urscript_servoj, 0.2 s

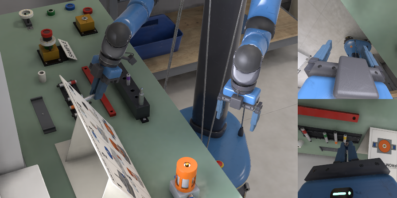R joints -15 19 85 -16 -91 31, 596 -146 946, 27 -22 -94, 33 93 -12, 11. L joints 11 17 97 0 -114 -11, 519 298 982, 0 0 -100, 0 -100 0, 94. Torso joints 782. Base. Camera 1588 571 1980, -67 -35 -65, -49 87 2
servoj([-0.2558, 0.3352, 1.4754, -0.2860, -1.5928, 0.5394]) # right
rq_move(224) # right
servoj([0.1872, 0.2989, 1.6897, 0.0000, -1.9891, -0.1872]) # left
rq_move(0) # left
set_torso([0.782])
set_base([0.000, 0.000, 0.0000])

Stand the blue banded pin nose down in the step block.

servoj([-0.3253, 0.2801, 1.5674, -0.4465, -1.6611, 0.2591]) # right
rq_move(255) # right
servoj([0.1872, 0.2982, 1.6906, 0.0000, -1.9889, -0.1873]) # left
